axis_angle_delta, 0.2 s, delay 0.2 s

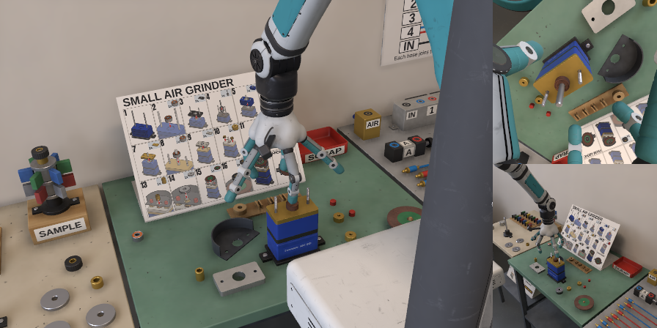R 517 62 200, -1 0 -100, 100 -2 -1, 100, tips 0 -63 147, 113 -37 129, 32 44 147, -33 45 147, -113 -37 129. Base. Camera -272 417 775, 80 -29 -53, -37 -93 -5

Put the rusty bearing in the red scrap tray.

position: 0.8 -3.3 -0.2; rotation: -0.93 -0.36 -0.05 0.4; gripper: 6.8; thumb: 0.0 1.4 0.0; index: 0.0 0.0 0.0; middle: -1.1 -1.6 0.0; ring: 1.1 -1.5 0.0; little: 0.0 0.0 0.0
base: 0.0 0.0 0.0
